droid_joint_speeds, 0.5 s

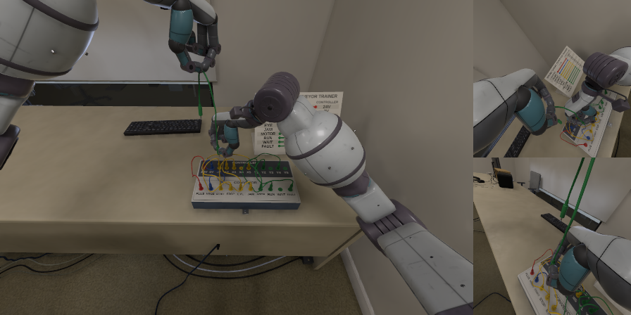R joints 75 25 -39 121 56 -89 37, 626 56 255, -17 28 -94, 83 56 1, 0, tips 23 43 133, 27 68 136, 9 55 82. L joints 108 39 -44 117 77 -99 33, 644 81 487, -1 0 -100, -82 58 1, 0, tips 24 -49 134, 28 -65 136, 9 -56 78. Torso joints 414. Base. Head 0 45. Camera 225 0 628, 71 0 -71, 0 -100 0

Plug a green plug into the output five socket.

[0.06, 0.12, 0.17, 0.05, 0.26, -0.06, -0.10, 1.00, 0.000, 0.000, 0.000, 0.000, 0.000, 0.000, 0.000, 0.002, -0.008, -0.09, 0.00, 0.04, -0.02, 0.04, 0.09, 0.03, 1.00, 0.000, 0.000, 0.000, 0.000, 0.000, 0.000, 0.000, 0.000, 0.000, 0.000, 0.000, 0.000, 0.000, 0.00, 0.00]
